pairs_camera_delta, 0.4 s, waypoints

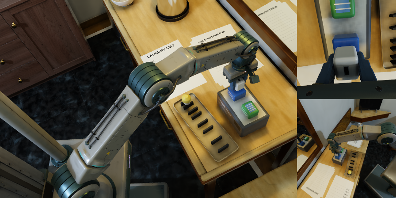R 337 -58 1125, 17 50 85, -90 43 -7, 34. Camera 1152, -17 -50 -85

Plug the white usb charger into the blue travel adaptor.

position x=+0 y=+1 z=+1 rotation rx=+0.1 ry=+0.3 rz=+0.4 grip=-34
